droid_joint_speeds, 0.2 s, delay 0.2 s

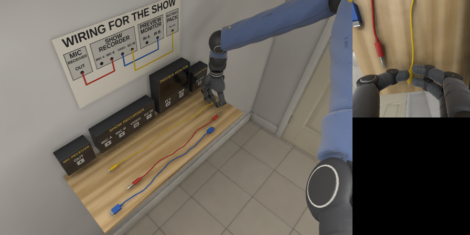R joints 14 114 -48 103 -55 14 136, 391 -875 22, -3 -3 -100, 75 -66 0, 4, tips 0 -15 159, 15 11 160, -15 12 161. Torso joints 710. Base. Camera 351 42 850, 17 -67 -72, -97 -25 0

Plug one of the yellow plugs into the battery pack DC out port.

[-0.02, 0.03, 0.01, 0.00, 0.02, 0.02, -0.20, 1.00, 0.000, 0.005, -0.004, 0.000, 0.000, 0.000, 0.000, -0.005, -0.002, 0.000, 0.000, 0.000, 0.00]
